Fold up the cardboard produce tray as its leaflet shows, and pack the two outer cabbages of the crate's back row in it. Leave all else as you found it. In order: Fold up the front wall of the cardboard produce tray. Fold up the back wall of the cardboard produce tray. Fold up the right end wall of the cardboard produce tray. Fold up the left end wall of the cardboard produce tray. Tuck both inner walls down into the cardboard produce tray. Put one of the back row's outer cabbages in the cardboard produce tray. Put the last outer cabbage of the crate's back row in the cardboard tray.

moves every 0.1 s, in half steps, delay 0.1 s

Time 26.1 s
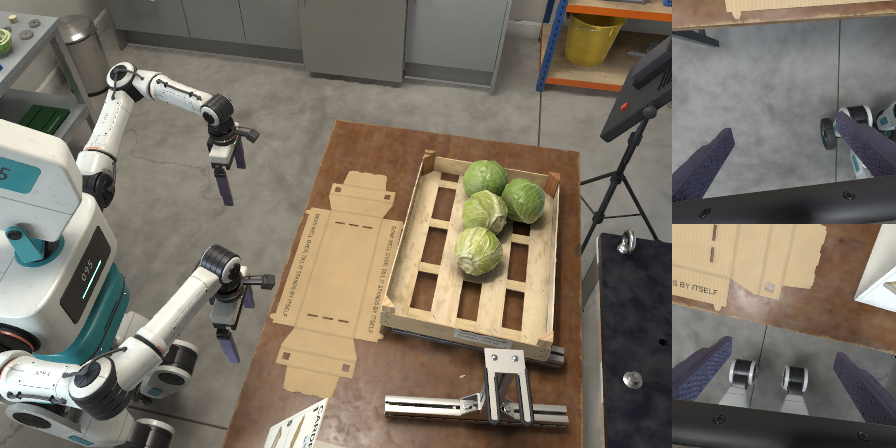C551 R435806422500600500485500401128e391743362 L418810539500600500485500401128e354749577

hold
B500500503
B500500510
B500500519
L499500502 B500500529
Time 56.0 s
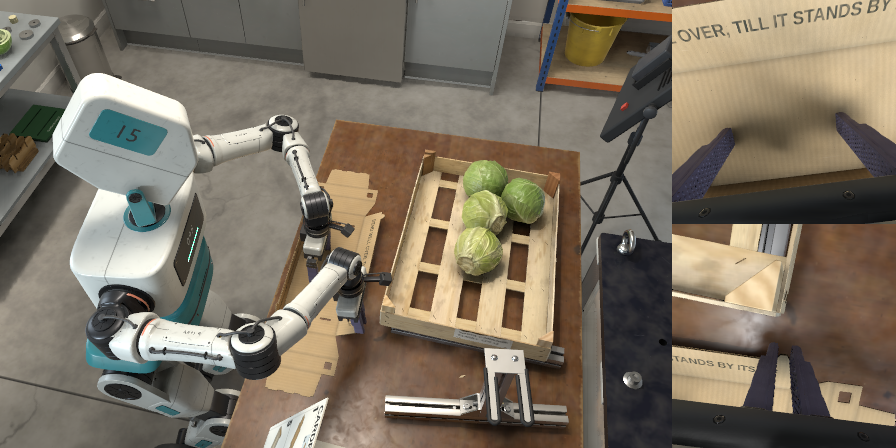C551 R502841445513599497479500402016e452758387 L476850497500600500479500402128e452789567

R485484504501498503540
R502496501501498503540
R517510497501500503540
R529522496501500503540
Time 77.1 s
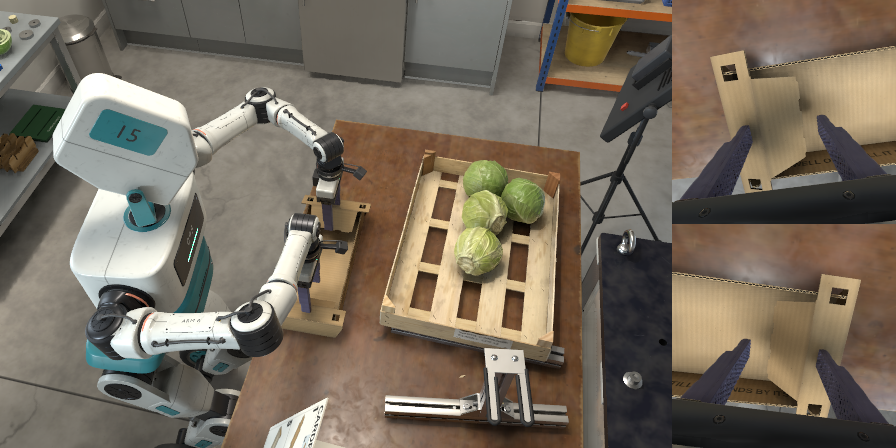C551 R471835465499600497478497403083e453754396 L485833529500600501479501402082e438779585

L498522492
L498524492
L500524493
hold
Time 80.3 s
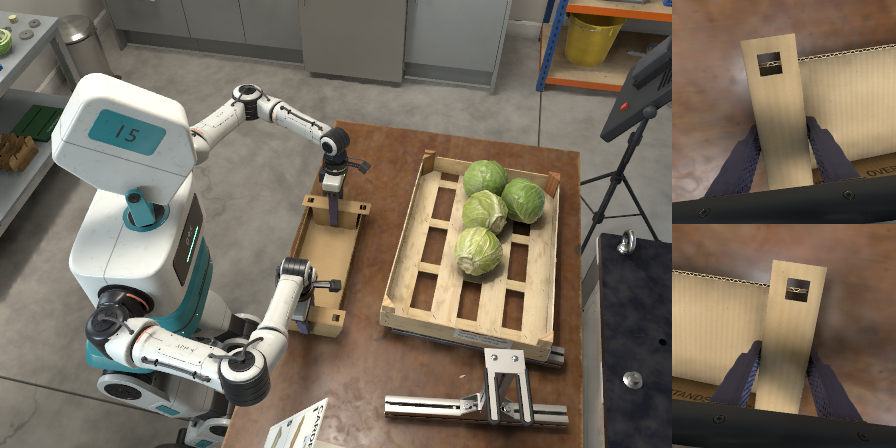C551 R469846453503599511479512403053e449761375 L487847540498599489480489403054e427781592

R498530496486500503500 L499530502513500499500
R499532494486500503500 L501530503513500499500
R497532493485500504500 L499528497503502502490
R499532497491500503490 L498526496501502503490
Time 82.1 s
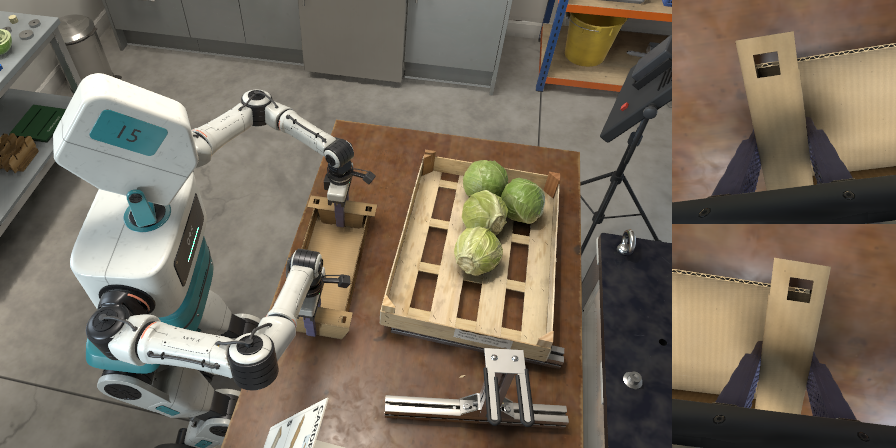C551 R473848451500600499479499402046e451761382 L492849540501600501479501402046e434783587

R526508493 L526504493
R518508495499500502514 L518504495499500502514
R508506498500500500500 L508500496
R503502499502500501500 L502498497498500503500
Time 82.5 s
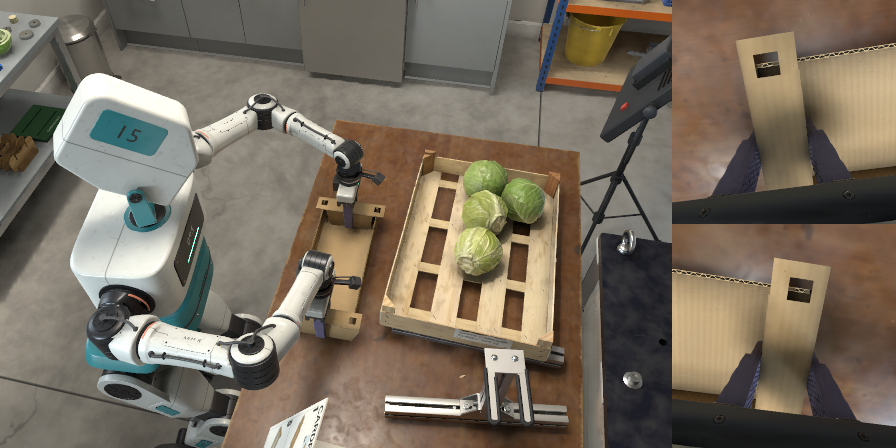C551 R479848450500600499479499402046e452762383 L498849539501600501479501402046e438783584

R500496500 L501492498
R500486500 L500482500
R500454500 L500454500
R502430501 L500430500
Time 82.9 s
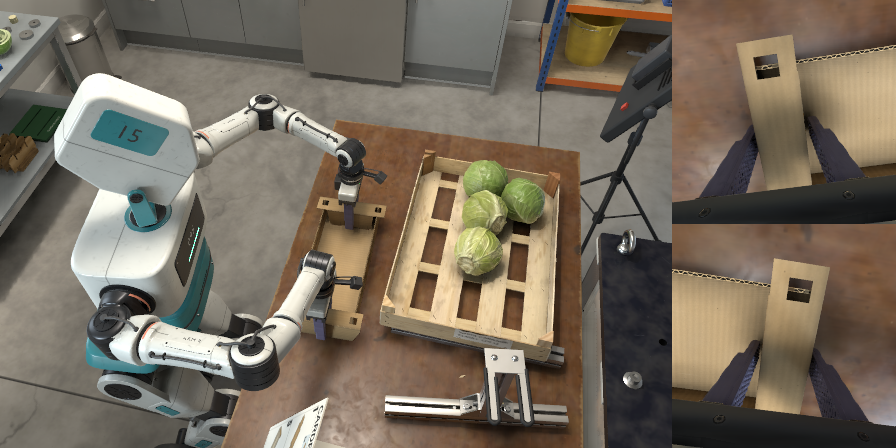C551 R479847450500600500479500402060e452761382 L498847539499600500479500402060e438783584

R502428511 L497428491
R505444525e501468524 L494444477500500500500
R509472544 L491472456
R514498555 L487498443e519498482
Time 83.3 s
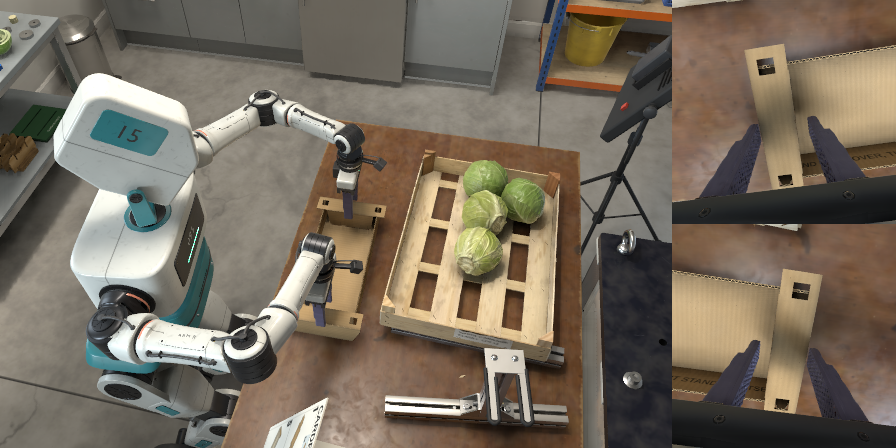C551 R480833452500600500479500402060e451754384 L498833536500600500479500402060e440779583

R508516542 L492516458e514500486
R504520519 L496520481
R501522506 L497522493
R502524501 L498524499
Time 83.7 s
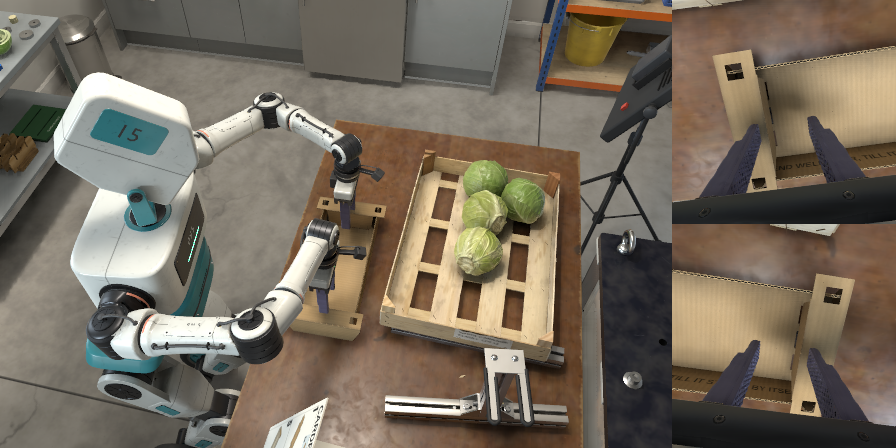C551 R482835461499600500479500402060e453755393 L496834527500600500479500402060e443779580

R500528500 L500530500
R500536500 L500538500
R500540500 L500540500
R500542500 L500544500
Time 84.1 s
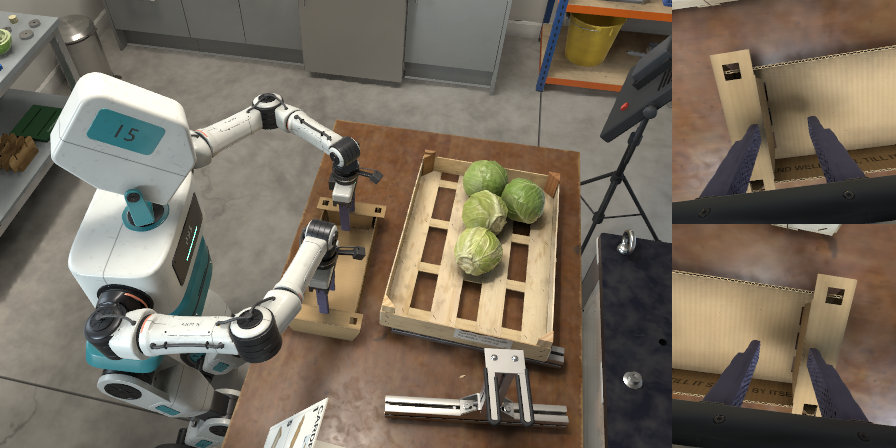C551 R482835461501600499479499402060e453756394 L496835527502600502479502402060e444779580

hold
R500538500 L500540500
R500522500 L500524500
R501502498506500502540 L500502500492500504540
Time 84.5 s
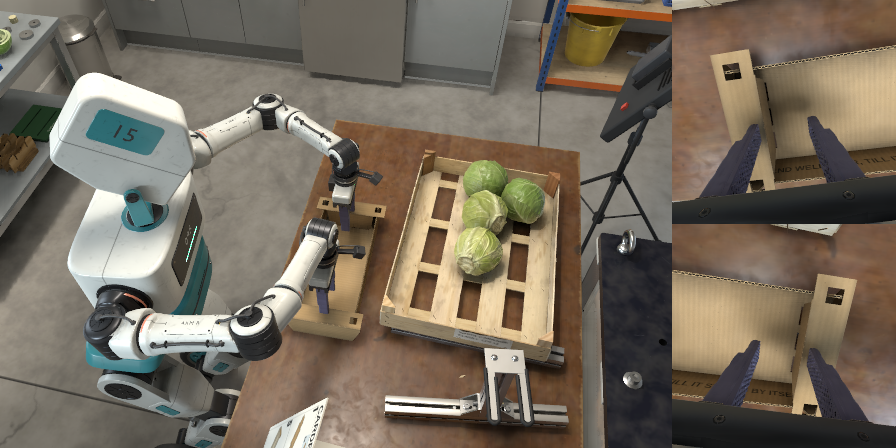C551 R482835461500600497479497402060e453756395 L496835527502600503479504402060e444779579

R500472493507500500540 L500468500492498504540
R497442483506500499540 L502434501494494501540
R491428467503500499540 L500426500496482499540
R489434452500500500538 L499442502497470501540
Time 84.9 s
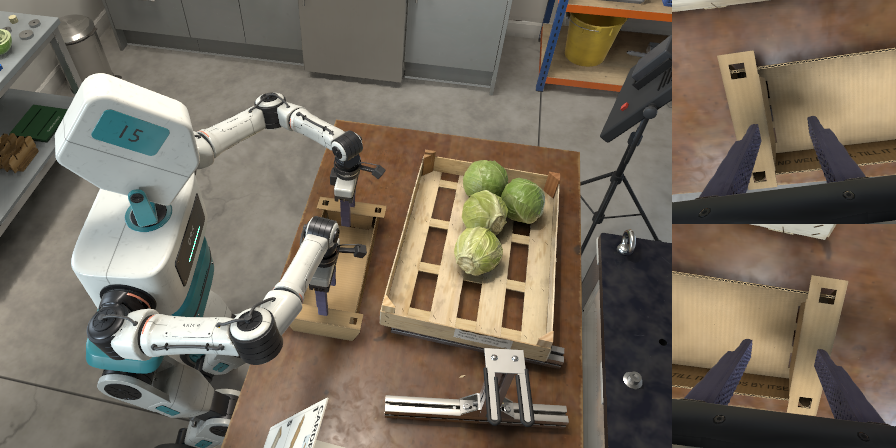C551 R481827458500600500479500402099e451751389 L496826528500600501483501401077e445776579

R488438442e489482469 L502450501500464500540e503462499
R486442438e470468444 L500446500500464500500e501446498
R486446438 L499442502500464500500e497446501
R488450446 L499448502500466500500e497448498
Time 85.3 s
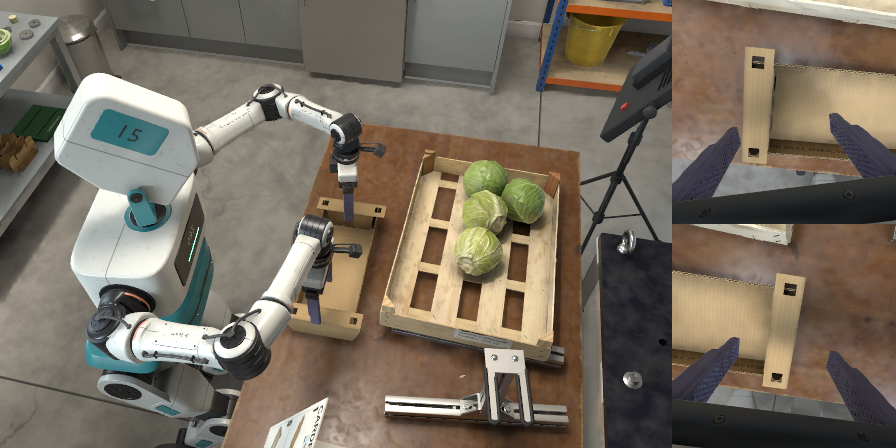C551 R479815447500600499479500402121e447746379 L496815528500600500507500400123e445769579

R492470468 L502470501500480500500
hold
L500500500499500502500
hold
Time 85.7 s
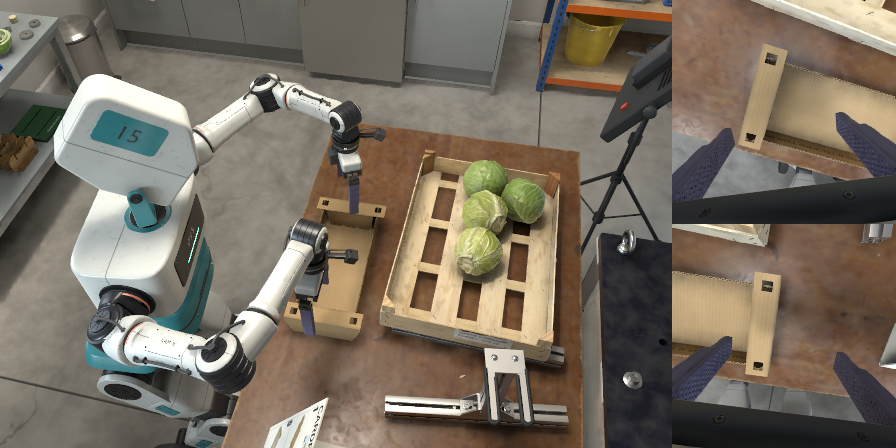C551 R477808440500600500479500402128e443743373 L496808528500600500523500403128e444762578

hold
hold
hold
R500500500 B504500496
B516500487
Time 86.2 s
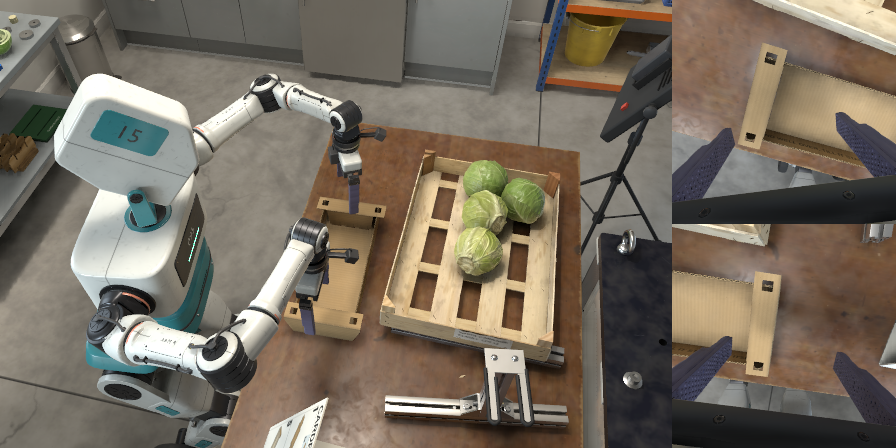C551 R477808440500600499479499402128e443743373 L496808528500600500522500403128e445762578

B532499475
R504504498 L507504497 B545499465
R502504497502502501500 L505504496 B552498460
B551498460
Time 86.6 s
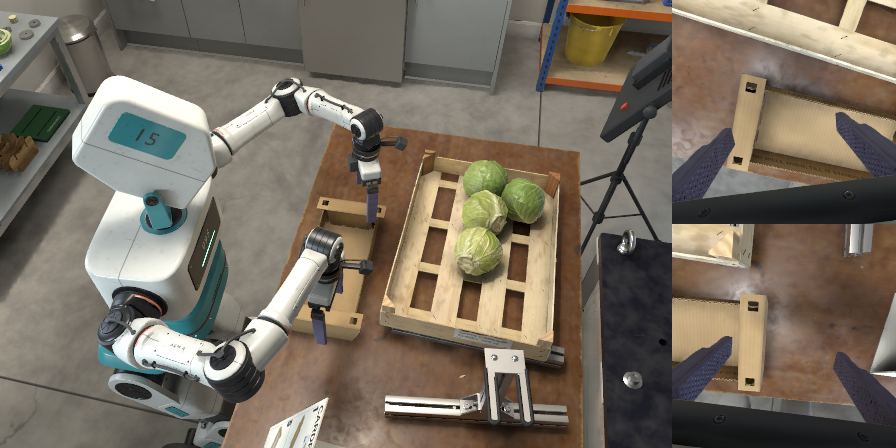C551 R487808431500600499472499404128e448743367 L512808518500600499516499401128e464762572

B544498465
B532499475
R499498502 B516500487
L497498505
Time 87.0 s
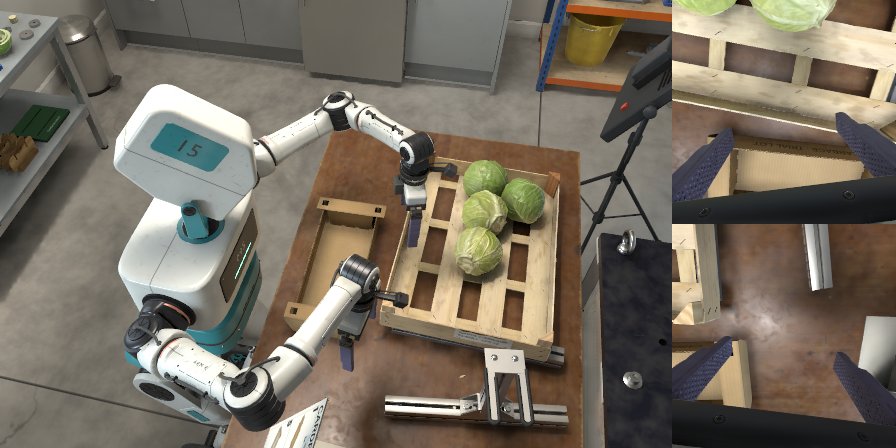C551 R503808415499600500461500408128e457743355 L537808498499600500505500400128e496762557

hold
hold
hold
hold
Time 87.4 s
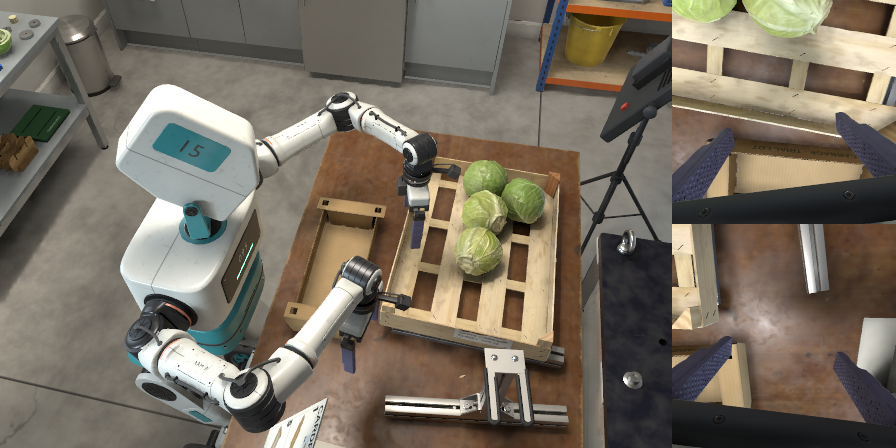C551 R502808415500600500461500408128e457743356 L537808499500600500505500400128e495762558

hold
L526492498498486499500
L551486496498472496500
L559484494498468496500
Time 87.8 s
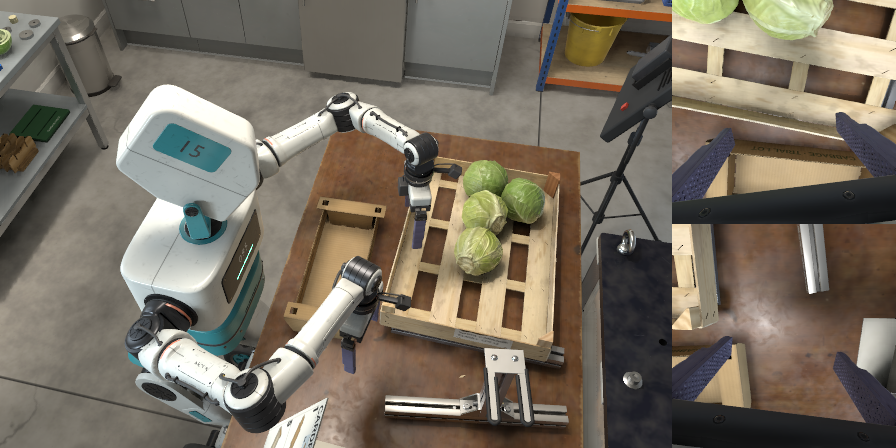C551 R502808415500600500461500408128e457743356 L539807499500600499509499400128e496762557

L559484494499466494500
L559482494499466494500
L559482494499468494500
L559482494499468494500
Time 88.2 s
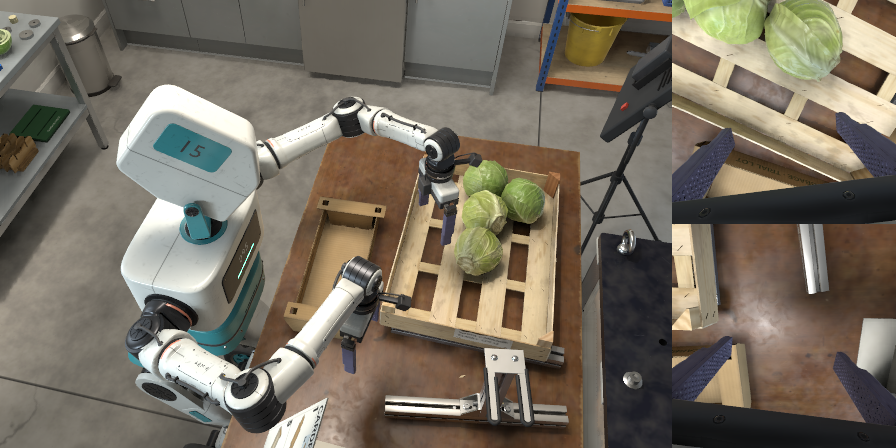C551 R503808415500600500461500408128e457743356 L554803497503600498537497407128e501759547

L561484495499466494500
L558486496499466494500
L554488495497468493500
L548494496497468493500
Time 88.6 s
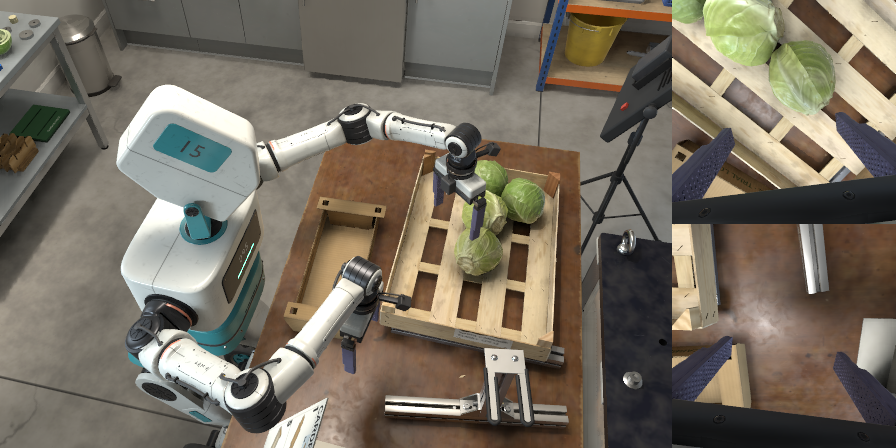C551 R503808415500600500461500408128e457743356 L565800497506600498556495418128e503757539

L543502497499468494500
L545524497501478496500e507498464
L544546496499488497500
L531558497
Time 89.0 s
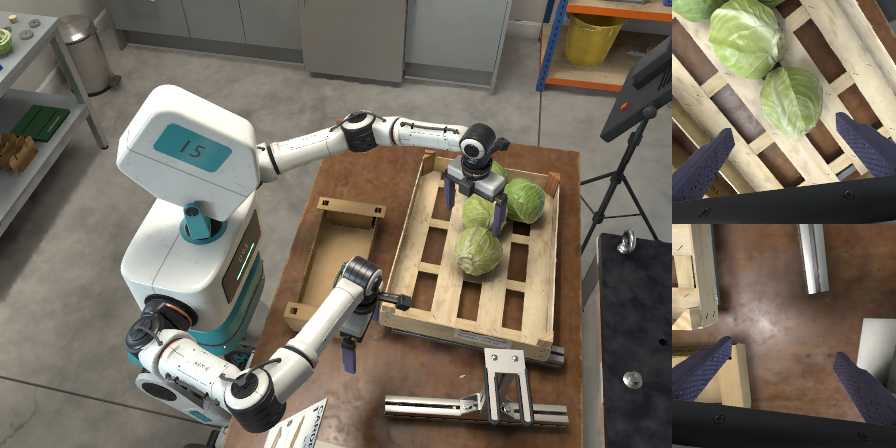C551 R502808415500600500461500408128e457743356 L575801496509600499573492432128e505756531

L516558498
L504534501
L500510500
hold
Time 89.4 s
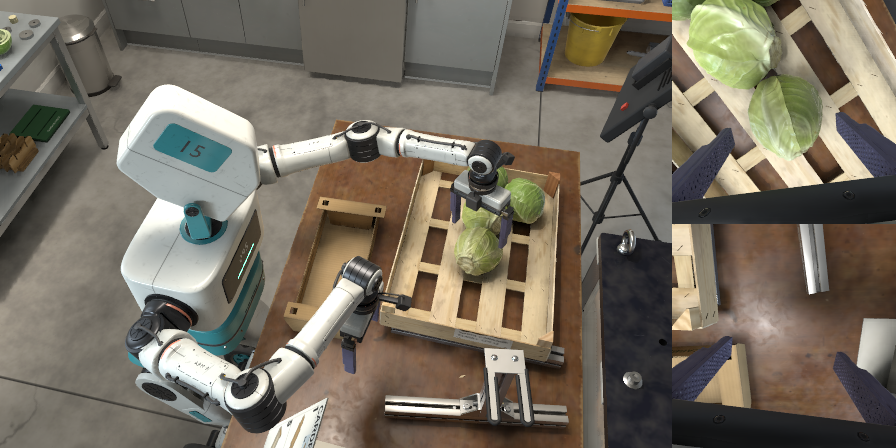C551 R503808415500600500461500408128e457743356 L579812496510600499574492433128e507761528

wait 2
L500500500
L499500502
hold
L499500502
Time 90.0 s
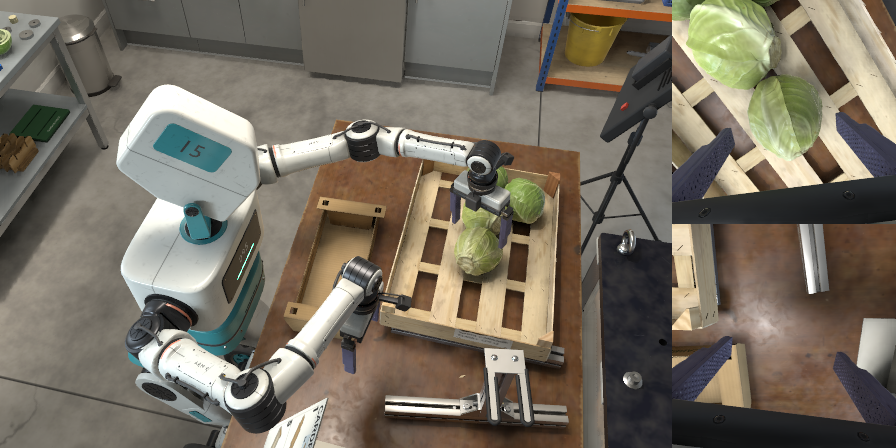C551 R503808415500600500461500408128e457743356 L579812496510599499574491433128e507761529

hold
hold
L503528495
L507554490
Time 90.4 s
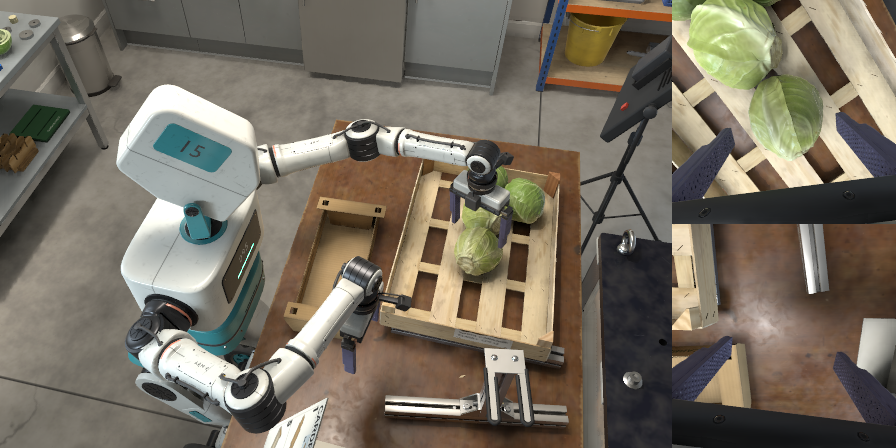C551 R502808415500600500461500408128e457743356 L580814495510599499574491433128e507762529

L506562492
L505552496
L506542499
L504536501
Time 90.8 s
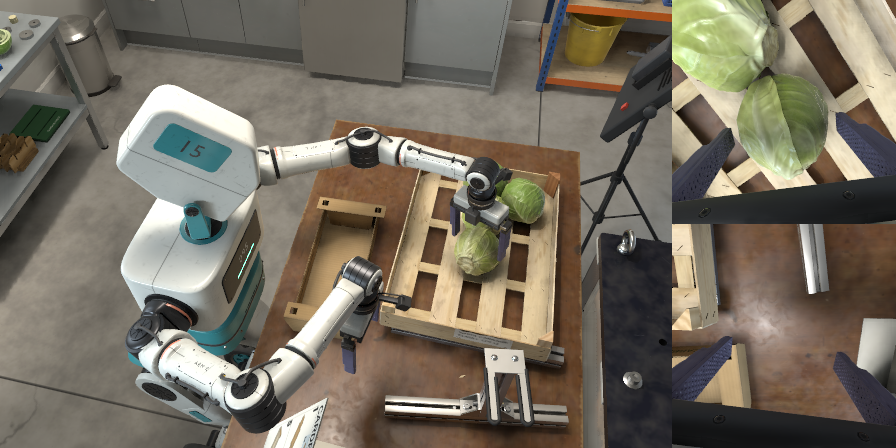C551 R502808415500600500461500408128e457743356 L581826494510599499574492433128e507768529

L503532499
L503530499
L503526499
L503524499
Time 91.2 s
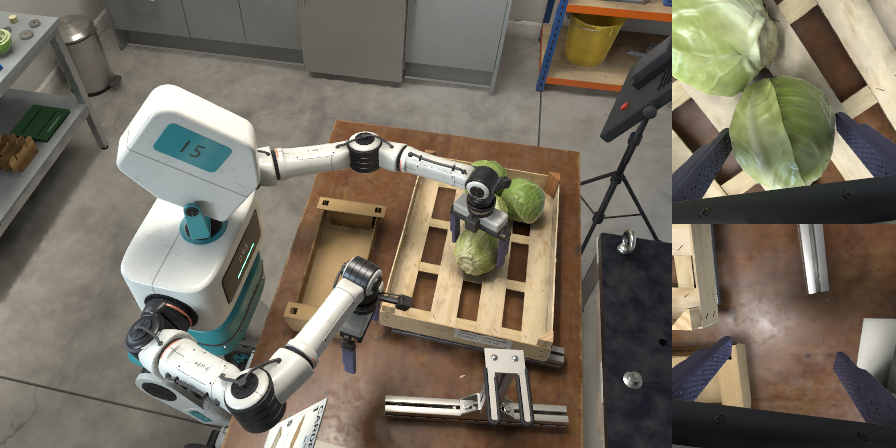C551 R503808415500600500461500408128e457743356 L582832494510599499574491433128e507770529

L502518501
L501512498
L501508498e502496501
hold
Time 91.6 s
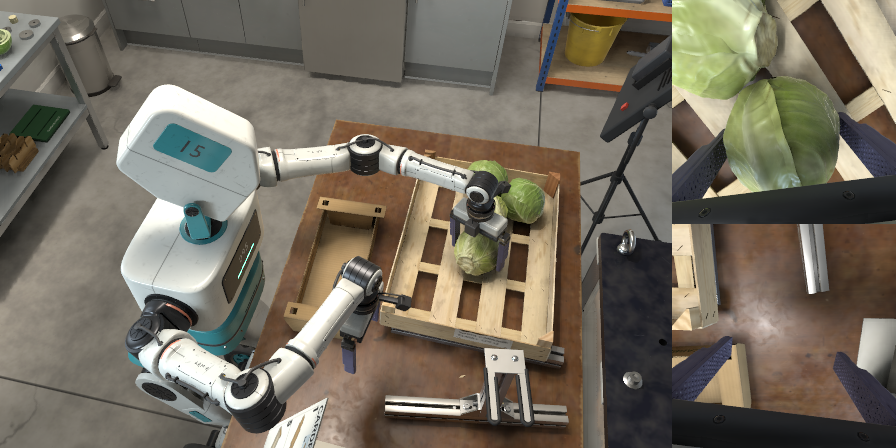C551 R503808415500600500461500408128e457743356 L582836494510599499574491433128e508772528

hold
L500498500500500500472
hold
hold
hold
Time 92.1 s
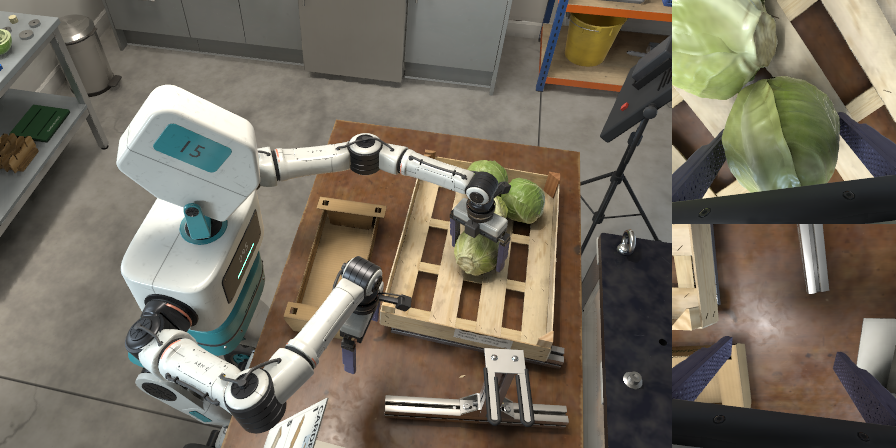C551 R503808415500600500461500408128e457743356 L582836494510599499574491433127e508772528

L500500500
hold
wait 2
L497494493
L497486486
